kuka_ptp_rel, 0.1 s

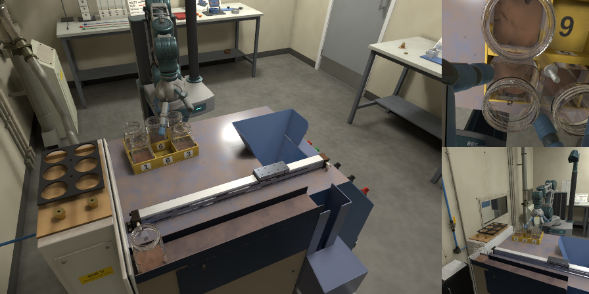R joints 19 -7 -28 138 0 70 115, 402 -94 114, 0 0 -100, -60 -80 0, 69, tips 0 -44 157, 124 0 138, 0 44 157, -124 0 139. Torso joints 595. Base. Camera 1311 -326 696, -71 34 -62, 42 91 1

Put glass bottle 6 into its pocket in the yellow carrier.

PTP_REL {A1 -0.31, A2 -0.26, A3 -0.65, A4 -0.58, A5 0.95, A6 1.04, A7 -0.33}
GRIP(68.4)
